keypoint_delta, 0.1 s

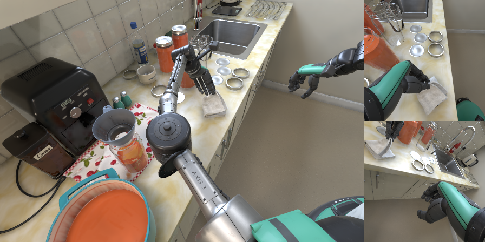R 408 471 520, 0 100 -1, -45 1 89, 33, tips 15 23 125, 21 70 126, 4 70 125, -13 71 122, -28 73 109. L 93 495 584, 43 83 -34, -13 -32 -94, 0, tips 16 -39 126, 22 -53 126, 3 -49 126, -13 -47 122, -28 -50 110. Camera 576, -6 76 65, 100 7 0

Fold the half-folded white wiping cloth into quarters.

R500500500502500496498500504t500500500i500501500m500500500r501500500l500500500 L483501503513488491515489491t501479493i498512496m501505498r500500500l500500500
